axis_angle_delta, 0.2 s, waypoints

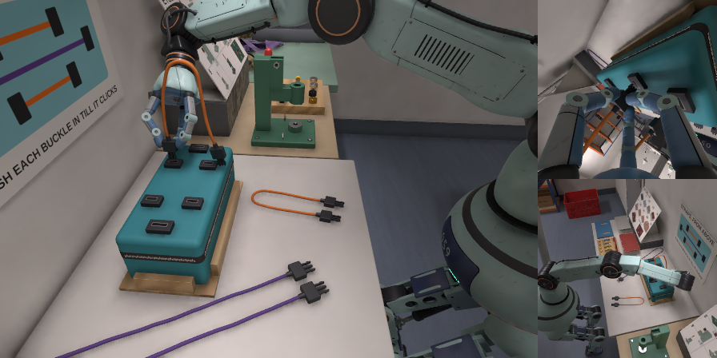R 609 -80 164, 1 73 -68, -91 -28 -31, 16, tips 0 -20 145, 6 3 140, -17 13 145. Base. Camera 374 465 499, 6 -79 -61, -100 -7 0

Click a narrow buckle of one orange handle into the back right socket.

position: 0.0 0.0 -0.7; rotation: -0.20 -0.10 0.97 0.6; gripper: 0.1; thumb: 0.0 1.3 -0.6; index: 0.0 0.0 0.0; middle: 1.0 -1.7 -0.8
base: 0.0 0.0 0.0
